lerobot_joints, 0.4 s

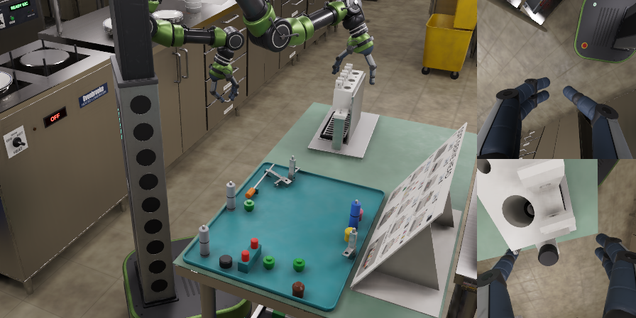R joints -22 30 69 -33 -87 -110, 637 -48 1064, -6 7 -100, -64 76 9, 120, tips 0 -69 145, 12 68 146, -12 68 146. L joints 2 -27 109 0 -110 0, 249 227 911, 19 1 -98, -98 -4 -19, 20, tips 0 19 145, 12 -18 147, -12 -18 147. Torso joints 841. Base. Camera -266 -1610 1772, 25 82 -51, 96 -29 0
{"right_j1.pos": -21.9, "right_j2.pos": 29.8, "right_j3.pos": 69.4, "right_j4.pos": -33.0, "right_j5.pos": -87.4, "right_j6.pos": -109.8, "right_grip.pos": 95, "right_thumb_x.pos": 0.0, "right_thumb_y.pos": -69.1, "right_thumb_z.pos": 145.4, "right_index_x.pos": 11.5, "right_index_y.pos": 67.7, "right_index_z.pos": 146.4, "right_middle_x.pos": -11.5, "right_middle_y.pos": 68.2, "right_middle_z.pos": 146.1, "left_j1.pos": 2.0, "left_j2.pos": -27.4, "left_j3.pos": 108.8, "left_j4.pos": 0.1, "left_j5.pos": -110.1, "left_j6.pos": 0.4, "left_grip.pos": 16, "left_thumb_x.pos": 0.0, "left_thumb_y.pos": 19.0, "left_thumb_z.pos": 145.3, "left_index_x.pos": 11.5, "left_index_y.pos": -18.4, "left_index_z.pos": 147.0, "left_middle_x.pos": -11.5, "left_middle_y.pos": -18.4, "left_middle_z.pos": 147.0, "t1.pos": 840.6, "forward.pos": 0.0, "left.pos": 0.0, "turn_left.pos": 0.0}

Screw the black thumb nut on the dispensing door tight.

{"right_j1.pos": -21.6, "right_j2.pos": 27.7, "right_j3.pos": 74.7, "right_j4.pos": -25.6, "right_j5.pos": -87.9, "right_j6.pos": -120.5, "right_grip.pos": 95, "right_thumb_x.pos": 0.0, "right_thumb_y.pos": -68.4, "right_thumb_z.pos": 146.0, "right_index_x.pos": 11.5, "right_index_y.pos": 68.1, "right_index_z.pos": 146.3, "right_middle_x.pos": -11.5, "right_middle_y.pos": 68.3, "right_middle_z.pos": 146.1, "left_j1.pos": 2.0, "left_j2.pos": -27.4, "left_j3.pos": 108.8, "left_j4.pos": 0.1, "left_j5.pos": -110.1, "left_j6.pos": 0.4, "left_grip.pos": 17, "left_thumb_x.pos": 0.0, "left_thumb_y.pos": 19.2, "left_thumb_z.pos": 145.3, "left_index_x.pos": 11.5, "left_index_y.pos": -18.3, "left_index_z.pos": 147.0, "left_middle_x.pos": -11.5, "left_middle_y.pos": -18.3, "left_middle_z.pos": 147.0, "t1.pos": 840.6, "forward.pos": -0.1, "left.pos": -0.1, "turn_left.pos": 0.0}
